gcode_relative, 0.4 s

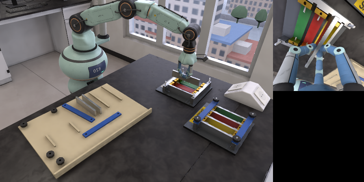R 668 164 123, -1 3 -100, 0 -100 -3, 4, tips 0 -15 146, 7 5 143, -3 5 145. Base. Camera 1128 -770 733, -54 61 -58, 75 66 0

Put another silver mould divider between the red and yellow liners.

G91 G1 X1.8 Y6.5 Z-27.4 A0.0 B0.0 C0.0 S14.4
